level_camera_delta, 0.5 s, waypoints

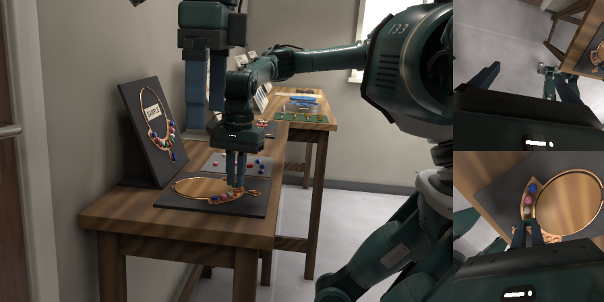R 32 304 867, 1 100 0, -91 1 42, 11. L -20 86 502, 0 100 0, 16 0 99, 110. Base. Camera 349, 1 26 96, 100 -4 0

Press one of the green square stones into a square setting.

R501517500501499501496 L500500500
